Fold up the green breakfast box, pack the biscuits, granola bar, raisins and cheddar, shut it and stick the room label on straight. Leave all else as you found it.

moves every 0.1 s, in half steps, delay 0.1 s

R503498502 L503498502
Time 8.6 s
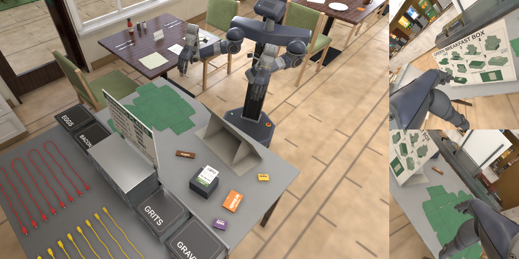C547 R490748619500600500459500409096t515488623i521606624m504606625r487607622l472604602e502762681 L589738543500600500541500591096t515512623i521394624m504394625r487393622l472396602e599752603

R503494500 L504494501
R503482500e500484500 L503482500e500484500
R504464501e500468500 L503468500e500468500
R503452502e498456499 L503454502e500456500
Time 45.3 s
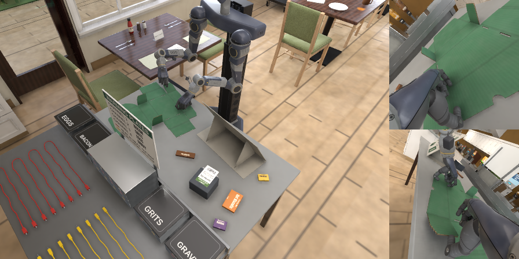C547 R449801637504597476520476405031t515515607i516579609m506543574r490540566l478539560e494786717 L482812587500600499585500553033t514486608i516420608m506456574r490460566l479461560e574789621

R506496499 L499520504
R494518513 Lt511503500i500499501
R489540520t503502501 Li499500501
R491552518
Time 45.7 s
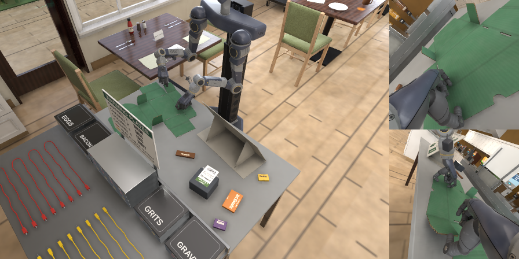C547 R449803639505597476520475405030t518516607i516579609m506543574r490540566l478539560e495786718 L482812587500600499585500553033t516486608i515420608m506456574r490460566l479461560e574789621

R497546508t501501501
R502530497 Li499501501
R509516489t500501500 Lt508503500
R511508483t500502500 Lt507503500
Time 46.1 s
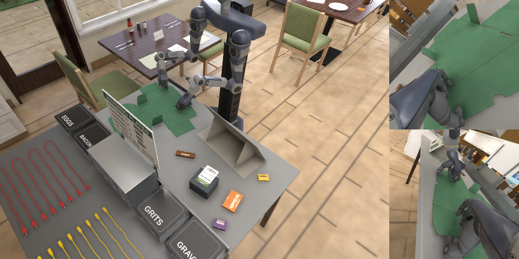C547 R448810640505597476520475405032t518514609i516579609m506543574r490540566l478539560e498787716 L482812587500600499585501553033t517486608i515420609m506456574r490460566l479461560e574789621

R516504474 Li500501501
R519500469t500505499
R520490472 Lt505503500
R512484482t501506498
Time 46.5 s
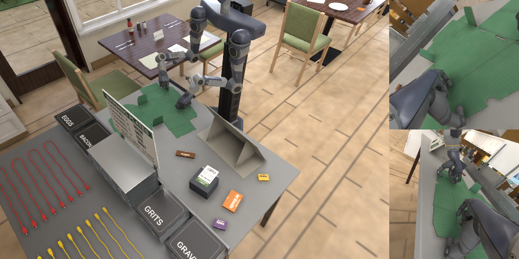C547 R450810637504597476520476405034t515512609i516579609m506543574r490540566l478539560e498787716 L482812588500600499585501553033t520487608i516421609m506456574r490460566l479461560e574789621

Rt502507498 Lt502502501
R509496489 Lt501502501
Rt503508497 Lt501502501
Lt500502501
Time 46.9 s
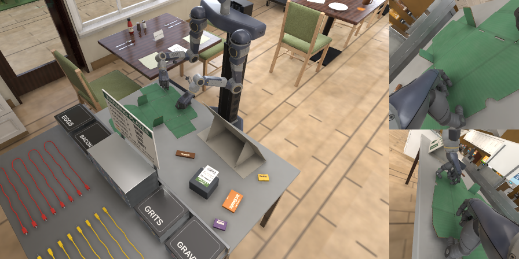C547 R450808636504597476520476405034t514512609i516579609m506543574r490540566l478539560e498787716 L482812588500600500585501553033t519487608i516421609m506456574r490460566l479461560e574789621

Lt500502501
R508496486t503506498
R510490485 Lt501502501
R512482482t503505499 Lt502502501
